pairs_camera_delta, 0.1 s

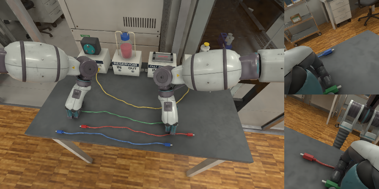R 146 149 678, 20 61 77, -15 79 -59, 4, tips 24 40 133, 27 74 135, 9 55 92. L -332 86 725, -20 56 80, 17 -79 59, 4, tips 25 -40 133, 27 -74 136, 8 -54 92. Base. Head 7 53. Camera 630, 0 -60 -80

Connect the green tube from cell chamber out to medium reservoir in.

R: position x=+0 y=+0 z=+0 grip=-4 thumb thumb_x=+0 thumb_y=+3 thumb_z=+0 index index_x=+0 index_y=-5 index_z=+0 middle middle_x=+0 middle_y=+0 middle_z=+0 | L: position x=+0 y=+0 z=+0 grip=-4 thumb thumb_x=+0 thumb_y=-3 thumb_z=+0 index index_x=+1 index_y=+5 index_z=+0 middle middle_x=+0 middle_y=+0 middle_z=+0 | base forward=+0 left=+0 turn_left=+0.0
